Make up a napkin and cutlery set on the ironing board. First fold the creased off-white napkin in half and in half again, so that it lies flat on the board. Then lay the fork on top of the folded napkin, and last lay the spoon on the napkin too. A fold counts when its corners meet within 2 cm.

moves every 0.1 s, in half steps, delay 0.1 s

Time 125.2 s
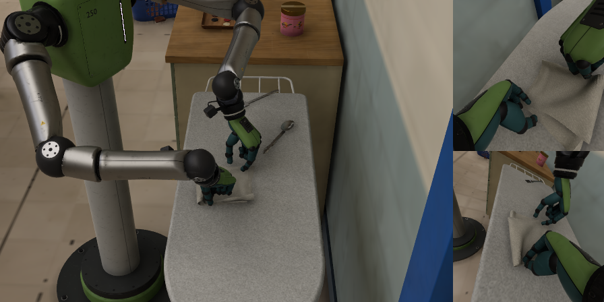C538 R484756524488599501551505586000t510543624i517549625m507545562r490543556l478542551e397708509 L501755559473596499416478550015t515474624i514430626m506456575r490460566l478461559e511687656

L492474502502506499500i501503500
L482476508501512502500i501505499
L473484513499520503500i501505499
L465492515499526503500
L461496516498526504500
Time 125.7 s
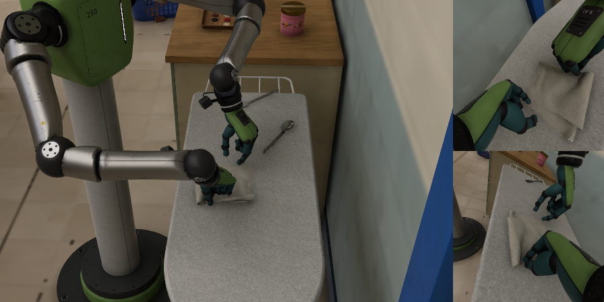C538 R484756524488599501551505586000t510543624i517549625m507545562r490543556l478542551e397708509 L497750561473596502421477557015t515474624i515431626m506456575r490460566l478461559e512685658

L461504513498522504500i500501500
L467510512499518503500e502500508
L479512507501510502500
L489512504501504502500
L494508501
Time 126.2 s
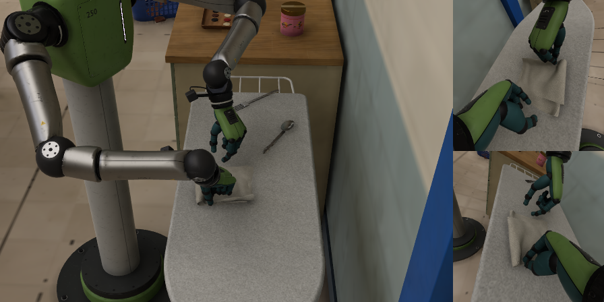C538 R484756524488599501551505586000t510543624i517549625m507545562r490543556l478542551e397708509 L488751565471596506433476571015t515474624i515432625m506456575r490460566l478461559e513685661

hold
hold
hold
L502506499
L500514500
L500518500
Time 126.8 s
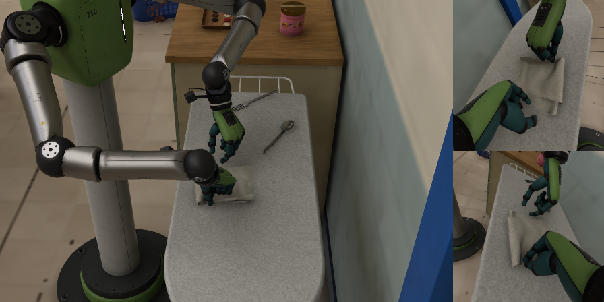C538 R484756524488599501551505586000t510543624i517549625m507545562r490543556l478542551e397708509 L488752565471595506434475571015t515474624i515432625m506456575r490460566l478461559e512686661

L500516500
L500514500
L500510500
L498506501
L494506501
